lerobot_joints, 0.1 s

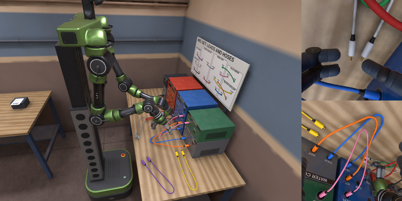R joints 13 -16 130 -8 -71 -142, 437 -282 261, 22 22 -95, -71 70 0, 126, tips 0 -75 146, 12 74 147, -12 74 147. L joints -28 19 58 -32 -46 -118, 587 -15 63, 5 -12 -99, 97 26 1, 26, tips 0 21 128, 12 -22 130, -12 -22 130. Torso joints 778. Base. Camera 164 -1067 1061, 19 80 -56, 98 -20 4
{"right_j1.pos": 13.0, "right_j2.pos": -15.8, "right_j3.pos": 130.0, "right_j4.pos": -8.3, "right_j5.pos": -71.4, "right_j6.pos": -142.2, "right_grip.pos": 100, "right_thumb_x.pos": 0.0, "right_thumb_y.pos": -75.3, "right_thumb_z.pos": 145.7, "right_index_x.pos": 11.5, "right_index_y.pos": 73.9, "right_index_z.pos": 146.6, "right_middle_x.pos": -11.5, "right_middle_y.pos": 73.9, "right_middle_z.pos": 147.0, "left_j1.pos": -28.0, "left_j2.pos": 18.9, "left_j3.pos": 58.2, "left_j4.pos": -31.6, "left_j5.pos": -45.7, "left_j6.pos": -118.3, "left_grip.pos": 21, "left_thumb_x.pos": 0.0, "left_thumb_y.pos": 21.3, "left_thumb_z.pos": 127.9, "left_index_x.pos": 11.5, "left_index_y.pos": -22.4, "left_index_z.pos": 129.7, "left_middle_x.pos": -11.5, "left_middle_y.pos": -22.1, "left_middle_z.pos": 129.5, "t1.pos": 777.6, "forward.pos": 0.0, "left.pos": 0.0, "turn_left.pos": 0.0}

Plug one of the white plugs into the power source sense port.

{"right_j1.pos": 13.0, "right_j2.pos": -15.8, "right_j3.pos": 130.0, "right_j4.pos": -8.2, "right_j5.pos": -71.4, "right_j6.pos": -142.2, "right_grip.pos": 100, "right_thumb_x.pos": 0.0, "right_thumb_y.pos": -75.4, "right_thumb_z.pos": 145.6, "right_index_x.pos": 11.5, "right_index_y.pos": 74.0, "right_index_z.pos": 146.5, "right_middle_x.pos": -11.5, "right_middle_y.pos": 73.8, "right_middle_z.pos": 147.1, "left_j1.pos": -28.2, "left_j2.pos": 21.9, "left_j3.pos": 49.8, "left_j4.pos": -34.2, "left_j5.pos": -41.5, "left_j6.pos": -114.7, "left_grip.pos": 24, "left_thumb_x.pos": 0.0, "left_thumb_y.pos": 24.1, "left_thumb_z.pos": 129.7, "left_index_x.pos": 11.5, "left_index_y.pos": -23.4, "left_index_z.pos": 130.2, "left_middle_x.pos": -11.5, "left_middle_y.pos": -23.1, "left_middle_z.pos": 130.0, "t1.pos": 777.6, "forward.pos": 0.0, "left.pos": -0.1, "turn_left.pos": 0.0}
